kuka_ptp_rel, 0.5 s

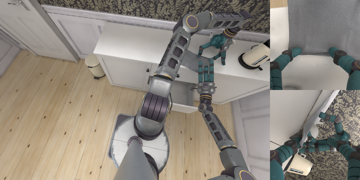R joints -9 103 44 83 111 30 123, 487 687 895, 7 100 0, -53 4 85, 78, tips 0 -55 232, 37 164 206, 0 52 234, -37 164 206. L joints -99 -57 -110 62 -69 89 -31, 487 852 894, -10 -8 -99, -99 12 9, 85, tips 0 58 232, 37 -161 210, 0 -55 235, -37 -164 206. Torso joints 56. Camera -36 62 1733, -8 36 -93, 98 19 0

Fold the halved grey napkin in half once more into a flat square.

R: PTP_REL {A1 0.00, A2 0.01, A3 0.01, A4 -0.03, A5 -0.07, A6 -0.01, A7 0.07}
R: GRIP(79.9)
L: PTP_REL {A1 4.00, A2 0.12, A3 2.36, A4 3.76, A5 1.24, A6 -4.11, A7 0.45}
L: GRIP(86.3)
